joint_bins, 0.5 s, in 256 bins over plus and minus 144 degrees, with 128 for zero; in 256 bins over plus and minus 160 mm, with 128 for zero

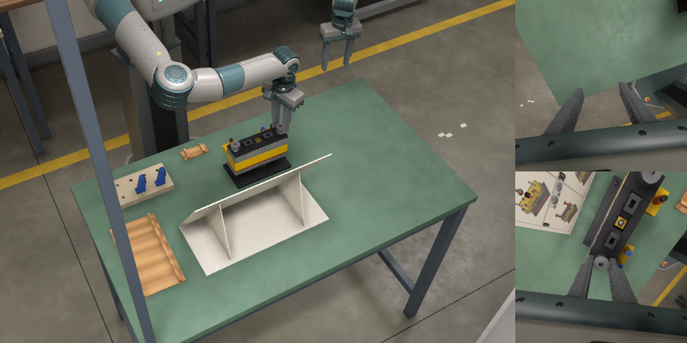R joints 76 9 -94 90 -104 83 166, 564 58 156, 0 0 -100, -99 -12 0, 29. L joints 93 65 -115 119 80 -70 -148, 490 374 187, 0 0 -100, -41 -91 0, 68. Torso joints 901. Base. Camera 1497 -880 1506, -48 43 -77, 65 76 2

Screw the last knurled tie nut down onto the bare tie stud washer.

128 128 128 128 128 128 128 88 128 128 128 128 128 128 128 135 128 128 128 128
